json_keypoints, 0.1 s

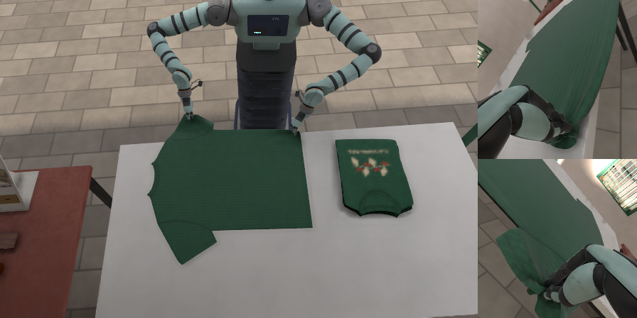R 466 -354 41, 0 0 -100, 99 14 0, 0, tips 12 30 105, 18 40 105, 4 42 105. L 528 139 40, 0 0 -100, -83 56 0, 0, tips 11 -40 103, 17 -36 103, 2 -45 107. Base. Camera 1399 -29 1284, -49 -6 -87, -5 100 -4
{"right": {"points": [465.4, -354.3, 160.7, 455.7, -355.6, 40.7, 475.5, -352.9, 40.8], "thumb": [11.9, 29.6, 105.2], "index": [18.1, 39.8, 104.8], "middle": [3.9, 41.7, 105.5]}, "left": {"points": [528.6, 139.4, 160.0, 520.2, 145.0, 40.0, 536.8, 133.8, 40.0], "thumb": [10.5, -39.9, 103.3], "index": [17.5, -35.6, 103.0], "middle": [2.4, -45.4, 106.6]}, "base": [0.0, 0.0, 0.000]}

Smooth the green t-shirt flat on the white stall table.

{"right": {"points": [471.0, -353.1, 176.0, 461.1, -354.2, 56.0, 481.0, -351.9, 56.0], "thumb": [18.1, 68.6, 82.4], "index": [13.8, 15.2, 89.8], "middle": [4.3, 28.8, 97.6]}, "left": {"points": [538.7, 138.7, 165.5, 529.0, 144.1, 45.6, 545.9, 133.4, 45.4], "thumb": [17.6, -71.7, 82.4], "index": [14.3, -17.9, 91.2], "middle": [4.6, -29.2, 97.6]}, "base": [-0.1, 0.0, 0.000]}
